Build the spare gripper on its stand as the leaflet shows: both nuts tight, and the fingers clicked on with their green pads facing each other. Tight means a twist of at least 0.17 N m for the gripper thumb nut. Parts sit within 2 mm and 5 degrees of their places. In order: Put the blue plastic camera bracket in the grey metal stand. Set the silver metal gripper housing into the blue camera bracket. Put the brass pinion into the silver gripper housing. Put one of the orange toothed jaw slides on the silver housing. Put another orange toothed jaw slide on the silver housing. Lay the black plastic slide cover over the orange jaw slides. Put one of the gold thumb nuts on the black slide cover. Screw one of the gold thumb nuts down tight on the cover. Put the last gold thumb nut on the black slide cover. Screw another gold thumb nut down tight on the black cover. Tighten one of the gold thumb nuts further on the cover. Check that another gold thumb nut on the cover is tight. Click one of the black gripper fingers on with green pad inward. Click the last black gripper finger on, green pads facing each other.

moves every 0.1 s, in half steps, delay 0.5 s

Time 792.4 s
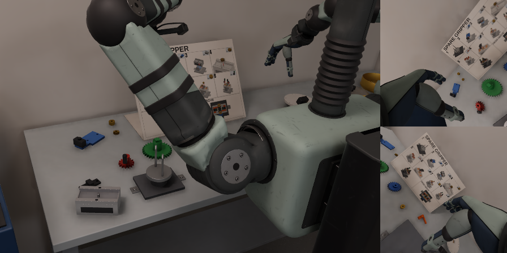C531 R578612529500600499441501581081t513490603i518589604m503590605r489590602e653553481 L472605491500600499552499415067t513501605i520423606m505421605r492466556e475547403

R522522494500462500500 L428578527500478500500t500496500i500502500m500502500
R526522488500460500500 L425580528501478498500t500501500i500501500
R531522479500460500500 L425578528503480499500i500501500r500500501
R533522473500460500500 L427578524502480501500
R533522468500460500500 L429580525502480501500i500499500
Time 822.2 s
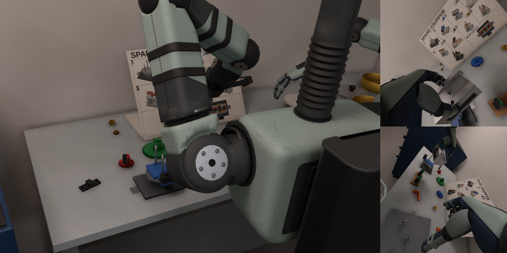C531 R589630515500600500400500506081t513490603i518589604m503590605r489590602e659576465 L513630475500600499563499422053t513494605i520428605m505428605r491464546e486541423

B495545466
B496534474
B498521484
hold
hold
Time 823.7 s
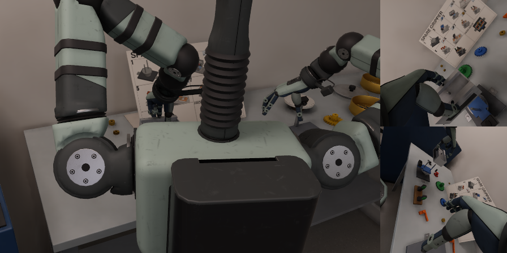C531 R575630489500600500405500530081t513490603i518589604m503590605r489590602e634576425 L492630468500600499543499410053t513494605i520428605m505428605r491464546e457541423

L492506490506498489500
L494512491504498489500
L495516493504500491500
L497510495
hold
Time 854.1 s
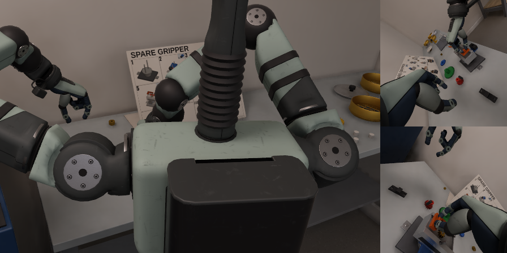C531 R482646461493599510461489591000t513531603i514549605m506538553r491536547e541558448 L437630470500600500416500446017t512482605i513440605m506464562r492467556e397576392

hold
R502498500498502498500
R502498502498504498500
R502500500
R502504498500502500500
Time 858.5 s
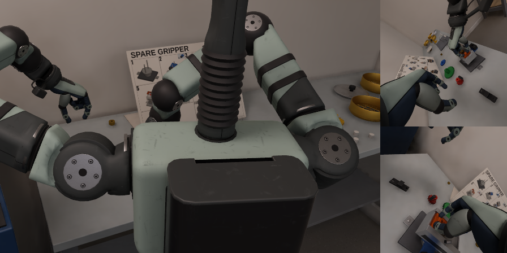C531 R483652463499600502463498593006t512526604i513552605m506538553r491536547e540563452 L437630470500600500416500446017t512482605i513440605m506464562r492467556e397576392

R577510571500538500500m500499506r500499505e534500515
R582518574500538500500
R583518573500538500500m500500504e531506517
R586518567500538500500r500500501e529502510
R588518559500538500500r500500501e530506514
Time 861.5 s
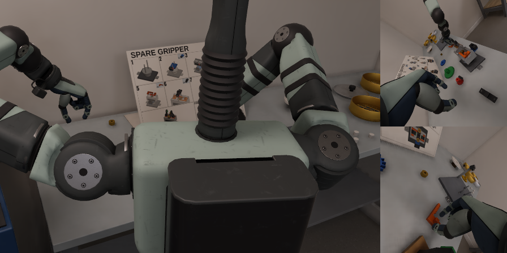C531 R555673496500600501573499569010t512523604i513555605m506537562r491534555e566572464 L437630470500600500416500446017t512482605i513440605m506464562r492467556e397576392

Rt500504500i500497500
Rt500504500
Rt500504500i500497500
Rt500504500i500497500
Ri500497500
Rt500504500i500497500
Rt500504500i500497500
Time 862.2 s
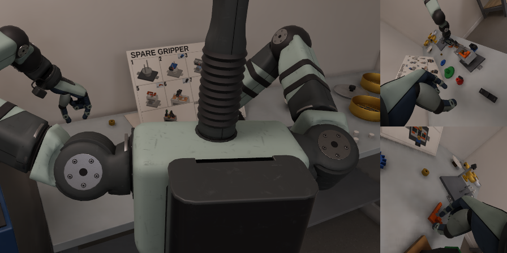C531 R555674496500600501573499569007t512526604i513554605m506537562r491534555e566572465 L437630470500600500416500446017t512482605i513440605m506464562r492467556e397576392

Rt500504500i500496500
Rt500501499i500498499
Rt501505498i501494498m500500499r500500499
Rt501508497i501492497m500500497r500500497
hold
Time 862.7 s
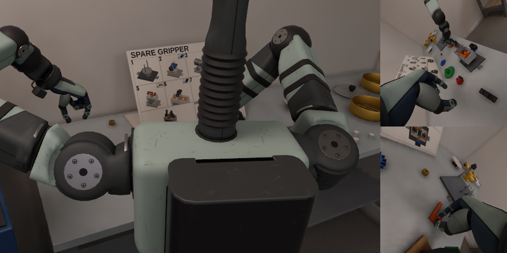C531 R555674496500600501573499569000t513531604i513550605m506537562r491534555e566572465 L437630470500600500416500446017t512482605i513440605m506464562r492467556e397576392

Rt501509497m500500497
Rm500500497r500500498
Rr500500498
Rm500500497r500500498
R502488498500496500500
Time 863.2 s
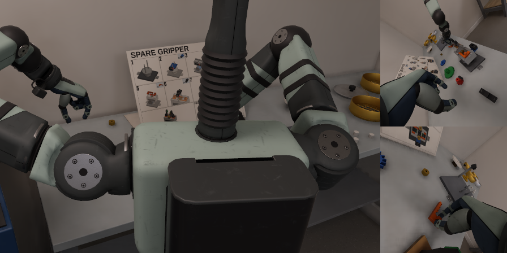C531 R555674496500600501573499569000t513532604i513548605m506537561r491534554e566572465 L437630470500600500416500446017t512482605i513440605m506464562r492467556e397576392

R502468498500490500500m500500498r500501498
R502454498500482500500m500500498
R503452496498472500500
R502452498498464500500m500501498r500501498
R502454498498460500500e552468476
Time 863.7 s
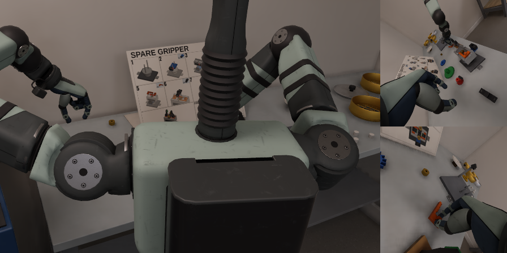C531 R555673496501600500572499569000t513532604i513548605m506537556r492534550e566571464 L437630470500600500416500446017t512482605i513440605m506464562r492467556e397576392

R500460498498462500500
R495464497498462500500
R491466494500462500500
R487470493500460500500
R484474490498460500500
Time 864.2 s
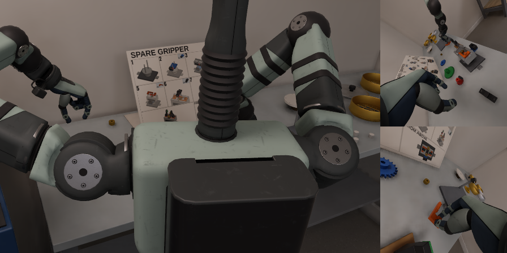C531 R555661495501600499551500586000t513532604i513548605m506538553r491535548e576561458 L437630470500600500416500446017t512482605i513440605m506464562r492467556e397576392

R480478490498462502500
R476480487498462502500
R472482486498462502500
R470486486498462500500
R468486485498460500500e530510494
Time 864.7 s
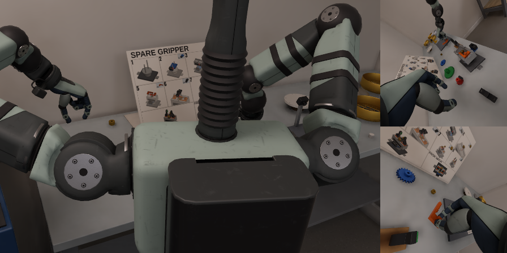C531 R552653494502600499517501598000t513532604i513548605m506538553r491535547e587555452 L437630470500600500416500446017t512482605i513440605m506464562r492467556e397576392

R467488483498460502500
R467490483498460502500
R467490483498462502500
R465490482498462502500
R465490482498462502500
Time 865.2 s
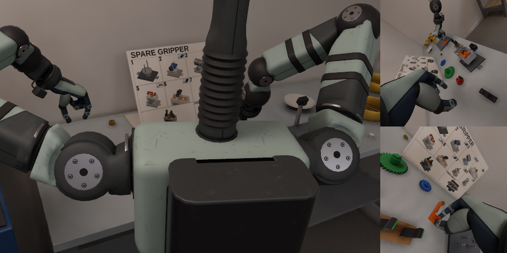C531 R544649491502600497482503598000t513532604i513548605m506538553r491535547e595555448 L437630470500600500416500446017t512482605i513440605m506464562r492467556e397576392

R465490482498462502500
R465490482498462502500
R464490484498460502500
R464490484498460502500
R465490482498462502500
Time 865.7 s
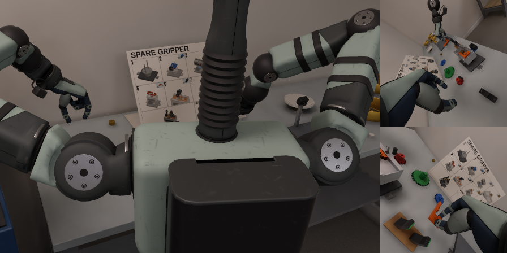C531 R535647487502600496448505585000t513532604i513548605m506538553r491535547e600557448 L437630470500600500416500446017t512482605i513440605m506464562r492467556e397576392

R465490482498462502500
R465490482498462502500
R465490482497462504500
R465490482495462503500
R465490482496460501500e480510518
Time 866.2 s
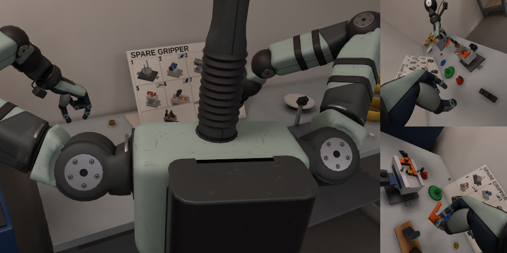C531 R525644483503600495421505561000t513532604i513548605m506538553r491535547e599558449 L437630470500600500416500446017t512482605i513440605m506464562r492467556e397576392

R465490482498460502500
R465490482497462504500
R467492483497462504500
R467492483497462504500
R469494483497460504500
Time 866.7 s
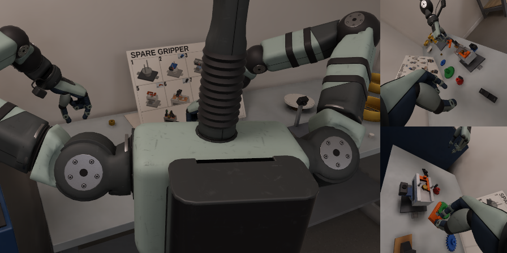C531 R516642479503600493406505533000t513532604i513548605m506538553r491535547e596559451 L437630470500600500416500446017t512482605i513440605m506464562r492467556e397576392

R470498486497460504500
R472502486497462504500
R480508488498464502500
R489516492498466502500
R497522495498474502500
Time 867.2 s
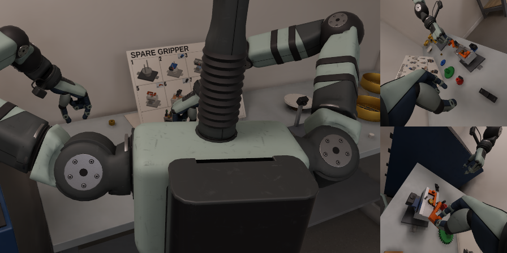C531 R505640474504600492400503494000t513532604i513548605m506538553r491535547e587561456 L437630470500600500416500446017t512482605i513440605m506464562r492467556e397576392

R500526498498482502500
R502520498500488502500
R502510498
hold
hold
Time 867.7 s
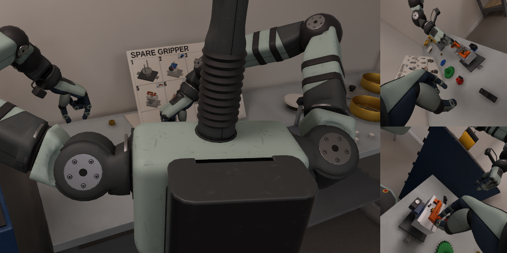C531 R500643472505599491407501463000t513532604i513548605m506538553r491535547e578564460 L437630470500600500416500446017t512482605i513440605m506464562r492467556e397576392

hold
R501504496496500501500
R499510496493498503500
R501512496494498501500
R502508498
R503506496
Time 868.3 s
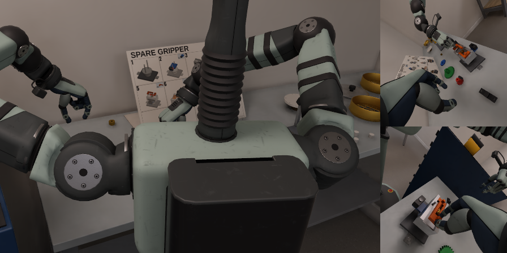C531 R500646472504600491409500458000t513532604i513548605m506538553r491535547e577566461 L437630470500600500416500446017t512482605i513440605m506464562r492467556e397576392

hold
R500502498
R500504500
hold
R502500500502500502500
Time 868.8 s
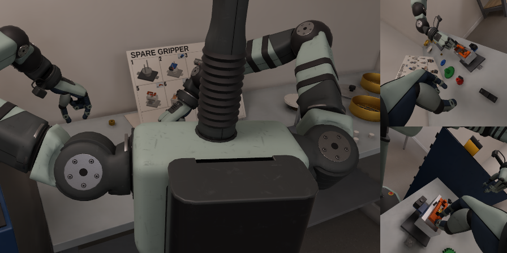C531 R500648472504599487410498457000t513532604i513548605m506538553r491535547e576568463 L437630470500600500416500446017t512482605i513440605m506464562r492467556e397576392

R502500498505500503500
R505500497511500504500
R505502495513500507500
R506502493513500507500
hold
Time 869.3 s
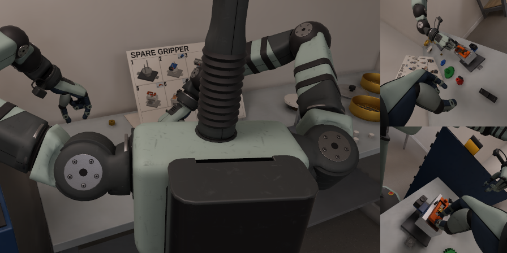C531 R500649472504599487410498457000t513532604i513548605m506538553r491535547e576569463 L437630470500600500416500446017t512482605i513440605m506464562r492467556e397576392

hold
hold
R500504498502500502500
R503506496
R505506497
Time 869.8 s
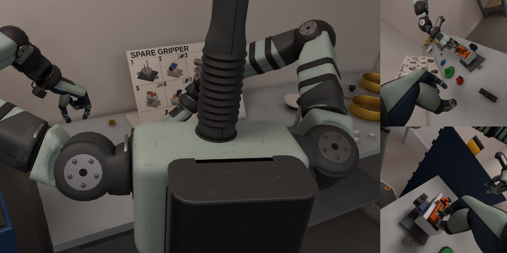C531 R500650472500600496410498457000t513532604i513548605m506538553r491535547e578567462 L437630470500600500416500446017t512482605i513440605m506464562r492467556e397576392

R503506496
hold
hold
hold
Rt501504499i501496499
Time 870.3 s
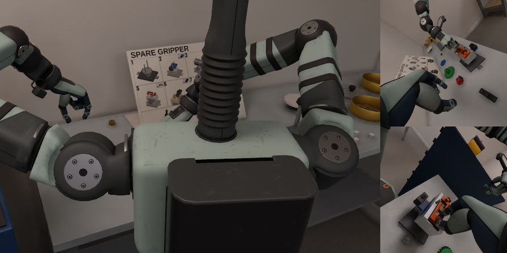C531 R500651471498600497410497457000t513532604i513548605m506538553r491535547e579567462 L437630470500600500416500446017t512482605i513440605m506464562r492467556e397576392

Rt501500500i500499500
Rt500499500i500501500
hold
Rt500499500i500501500
Rt500499500i500501500
Rt500494500i499505500m500500501
Rt500493500i499506500m500501503r500499504
Ri499504500m500499505r500498505
Rm499498507r500498505
Rm499499505r500500504
Rr500500503
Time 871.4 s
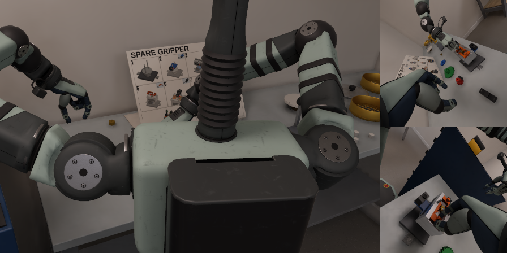C531 R500652471498600497410497457003t512529604i513551605m506538553r491535547e578568462 L437630470500600500416500446017t512482605i513440605m506464562r492467556e397576392

Rm500500502
Rm500500502
Rr500500501
R502484498500502500500 L503502496500506500500t500502500i499498501
R502458498500504500500e514486491 L505512495500514500500
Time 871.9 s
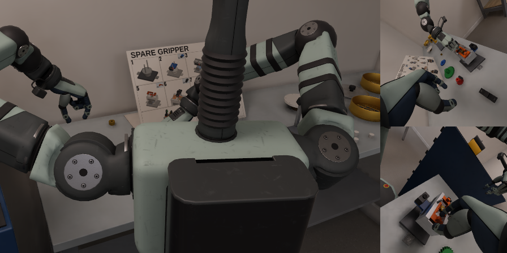C531 R500652471498600497410497457010t512523604i512556605m505537560r492534554e578568462 L437630470500600500416500446017t512482605i513440605m506464562r492467556e397576392

R522442503502512500500 L508520493500524500500
R559444510500520500500 L508526491500532500500
R588452518500526498500 L510530490500536500500
R604464522500528498500 L512532490502538500500
R608472523500526498500 L510532490502538500500
R608474523500526498500 L508534489500538500500
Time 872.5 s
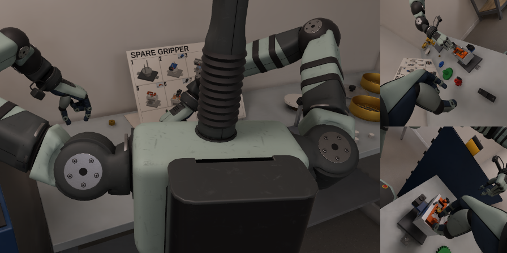C531 R501645472498600498408498461010t512523604i512556605m505537562r492534555e582565460 L437633469500600500411500454020t512483605i512438606m506464562r492467556e397575394

R606474522500526498500e580506447 L508534489500538500500
R606474522500524498500 L508534491500538500500
R610474523500526498500 L508534489502538500500
R610474523500526498500 L508534489502538502500
R608474521500526498500 L508534489500538502500
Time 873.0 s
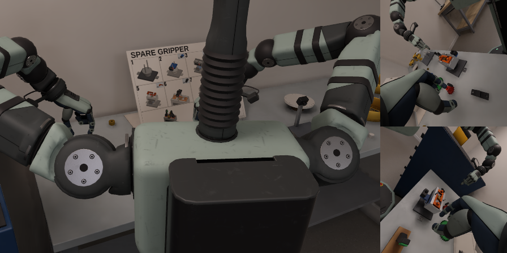C531 R525636477499600498402498482010t512523604i512556605m505537562r492534555e601560450 L439641467500600500401500484020t512484605i512438606m506464562r492467556e399573400

R608472523500526498500 L508534489500540500500
R602478521500526498500 L508532491500538500500
R592486519500524498500e531522468 L508534491500538500500
R569502512501522496500e528532483 L506534491502538500500
R538522506501516496500e523536497 L506534491502538500500
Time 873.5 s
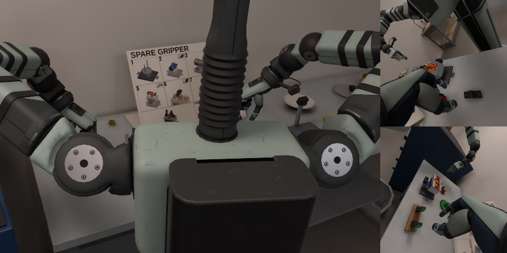C531 R555629484499600499400499508010t512523604i512556605m505537562r492534555e623563431 L441651465500600500403500523020t512484605i512438606m506464562r492467556e406570413

R514526501500510498500 L506532491500536500500
L506528493500532500500e544494542
R498502498 L503528495500526500500e541494537
R498498498 L499530494500518500500e532500531
L499524496500510500500e522506523
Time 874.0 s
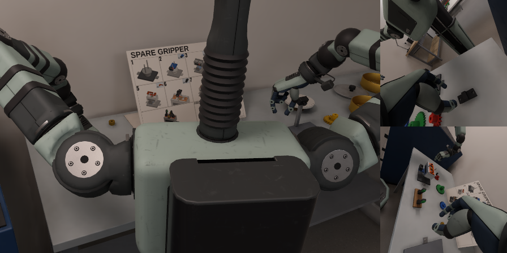C531 R575628488500600500404500528010t512523604i512556605m505537562r492534555e632571424 L444660463500600500417500556020t512484605i512438606m506464562r492467556e415568425

L498512498
hold
hold
hold
hold
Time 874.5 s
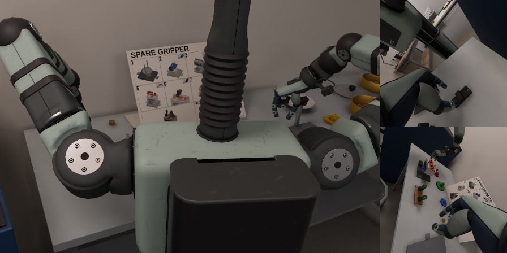C531 R576630488500600500404500530010t512523604i512556605m505537562r492534555e633572424 L444667462501600499430501572020t512484605i512438606m506464562r492467556e423568433

hold
R498498498 L498500500
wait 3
L497510495502500502500
L495520493
L497528495e509512516
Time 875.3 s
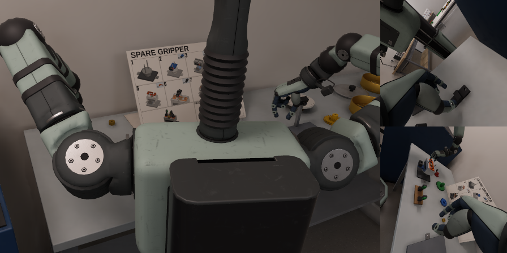C531 R576630488500600500404500530010t512523604i512556605m505537562r492534555e633572424 L444668462501600500431501572020t512484605i512438606m506464562r492467556e424568434

L498528498e514512519
L500526498e513512517
L500520498e507514514
R498498498 L498510500e504508509
hold
hold
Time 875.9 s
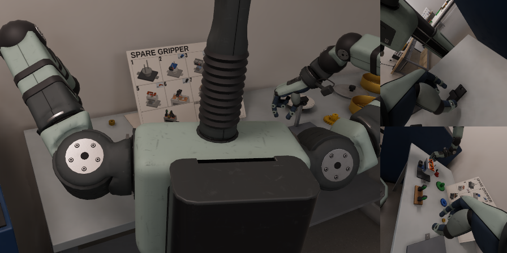C531 R576630488500600500404500529010t512523604i512556605m505537562r492534555e633572424 L444673461500600500431500572020t512484605i512438606m506464562r492467556e425570436

hold
Lt500496500i500506500
Lt500494500i500507500
Li500508499
Lt500495500i501508500
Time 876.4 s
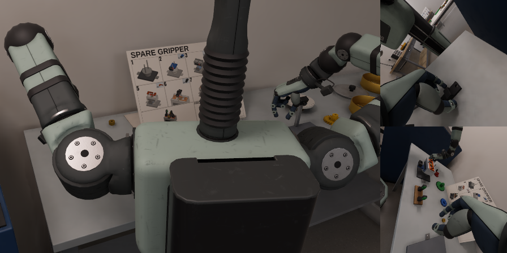C531 R576630488500600500404500529010t512523604i512556605m505537562r492534555e633572424 L443676462500600500431500572020t512484605i512438606m506464562r492467556e426571438

Lt500496500i501507500
Lt500498499i500502499
Lt501494498i501506497m500500499r500500499
Lt501489497i501509496m500500497r500500497
Lt501488497i502510497
Li502510497m500500497
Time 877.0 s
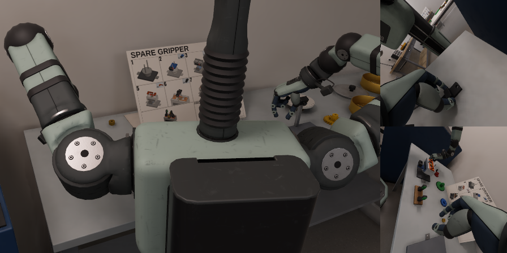C531 R576630489500600500404500529010t512523604i512556605m505537562r492534555e633572424 L443676462500600500431500572011t512478605i513446606m506464562r492467556e426571438

Lm500500497r500500498
Lr500500498
Li501511497m500500497r500500498
L500486498500496500500
L500462498500492500500m500500498r500500498e503474484
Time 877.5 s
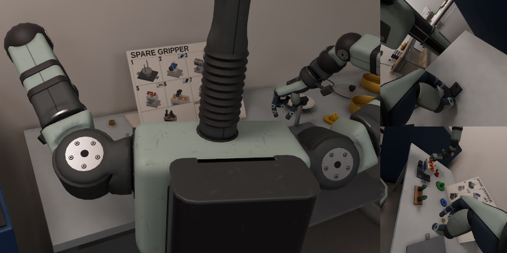C531 R576630489500600500404500529010t512523604i512556605m505537562r492534555e633572424 L443676462500600500431500572009t513478604i513448605m506464560r492466553e426571438

L501440496500484500500e494460468
L501424496500474498500m500499498r500499498
L503422496500466498500
L507428497500462500500
L518436500500462500500r500499499
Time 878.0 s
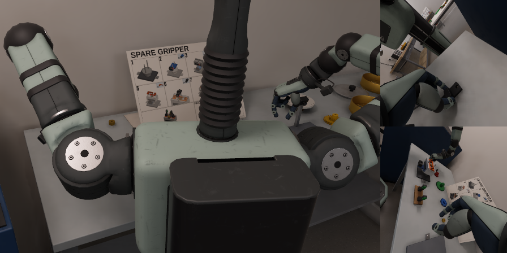C531 R576630489500600500404500529010t512523604i512556605m505537562r492534555e633572424 L444675462500600500429500571009t513477604i513448605m506463555r492466551e426569436

L534444503500464498500
L546454504500464498500
L556462506500462500500
L564468507500462500500r500499499
L570474507500462498500
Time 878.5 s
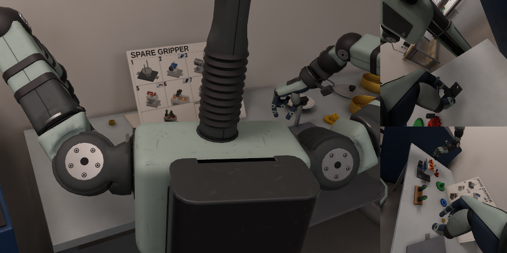C531 R576630488500600500404500529010t512523604i512556605m505537562r492534555e633572424 L445656461499600501413499549010t513477604i513448605m506462553r492465548e418559421

L572476507500462498500
L574476505500462498500
L574476505502462498500
L574478507502462498500e511494508
L572480507500462498500e517492516
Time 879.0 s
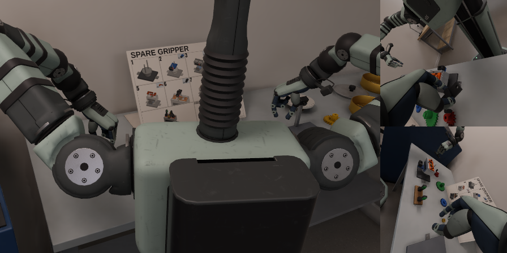C531 R576630488500600500404500529010t512523604i512556605m505537562r492534555e633572424 L459645463499600501401499517010t513477604i513448605m506462553r492464547e414559412

L568484506500464498500
L558492504500466498500
L544504503500468498500
L526518501500474498500
L510530500500482498500
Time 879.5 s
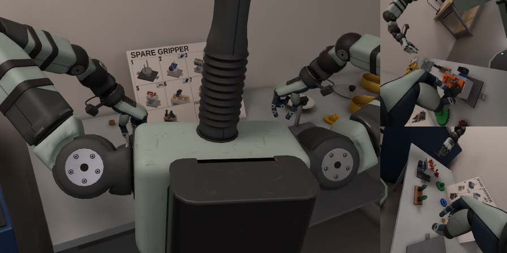C531 R576630488500600500404500529010t512523604i512556605m505537562r492534555e633572424 L479640466500600502402500482010t513477604i513448605m506462553r492464547e416557413

L500528498500488500500
hold
L498502498
hold
hold
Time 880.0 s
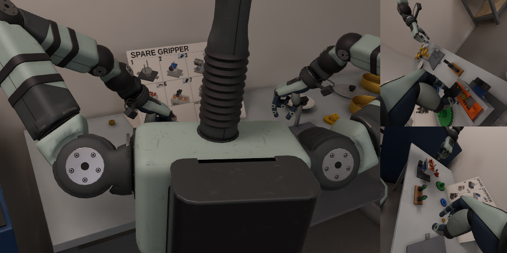C531 R576630488500600500404500529010t512523604i512556605m505537562r492534555e633572424 L491641467500600502411501455010t513477604i513448605m506462553r492464547e422555419

L500504498500504498500
L501510496498504500500
L501510496498502500500
L500506498
L498504498
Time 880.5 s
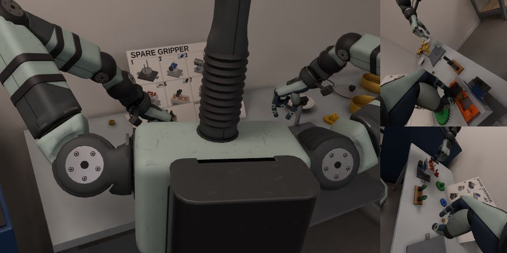C531 R576630488500600500404500530010t512523604i512556605m505537562r492534555e633572424 L491644467500600502412501452010t513477604i513448605m506462553r492464547e422555420

L498504498
hold
L498502498
hold
L498502498
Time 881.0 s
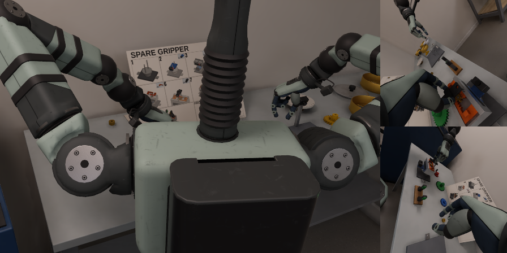C531 R576630489500600500404500530010t512523604i512556605m505537562r492534555e633572424 L492646467500600501411501454010t513477604i513448605m506462553r492464547e422556421

L498502498
L498502498
L498504498
L498506498
hold
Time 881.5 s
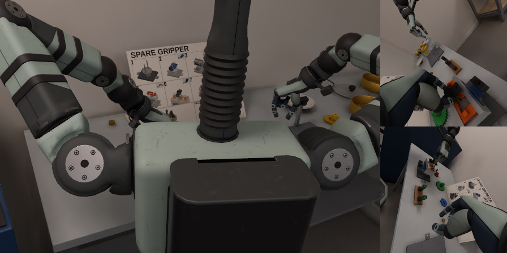C531 R576630489500600500404500529010t512523604i512556605m505537562r492534555e633572424 L492647467500600501411501454010t513477604i513448605m506462553r492464547e422557422

hold
hold
L500500498
L498502498
L498504498
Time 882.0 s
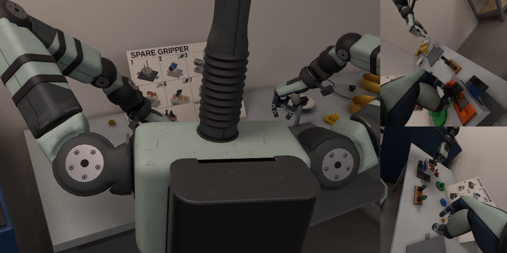C531 R576630489500600500404500530010t512523604i512556605m505537562r492534555e633572424 L491648467500600501411501454010t513477604i513448605m506462553r492464547e422557423

L498506498
L498508498
L498510498
L500510498
L500508498
hold
L498502498
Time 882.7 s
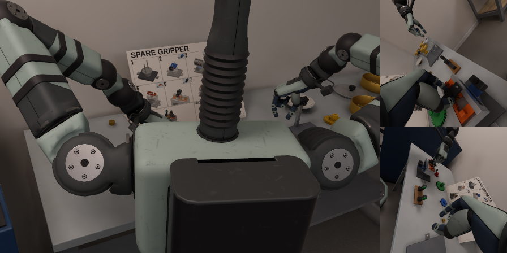C531 R576630489500600500404500530010t512523604i512556605m505537562r492534555e633572424 L491649467500600501411501454010t513477604i513448605m506462553r492464547e422558424

L498502498
hold
Lt502489497
hold
Lt501492498i501508497
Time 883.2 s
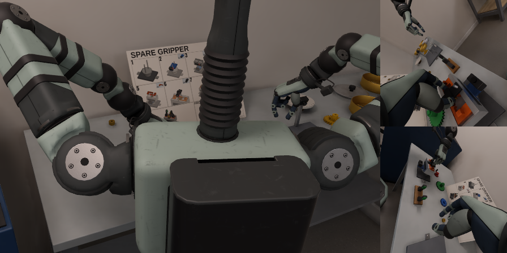C531 R576630489500600500404500529010t512523604i512556605m505537562r492534555e633572424 L492652467500600501411501454010t513477604i513448605m506462553r492464547e423559425

Lt500497499i500503499
Lt500501500i500499500
hold
Lt500501500i500499500
Lt500501500
Lt500503500i500497500
Lt500505500i500493500m500500502r500501502
Lt500504500i500494500m500501506r500501504
Lt500501500i500497500r500501505
Lm500501506r500501505
Lr500501504
Lr500501503
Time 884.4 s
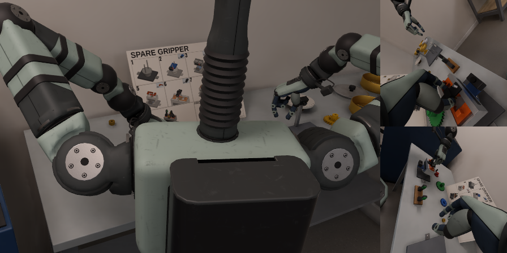C531 R576630489500600500404500530010t512523604i512556605m505537562r492534555e633572424 L492652467500600501411501454015t512480604i513444605m506462553r492464547e423559425

Lm499500501
Lr500500501
L498494498r500500501
L498476498m500499501
L496456501
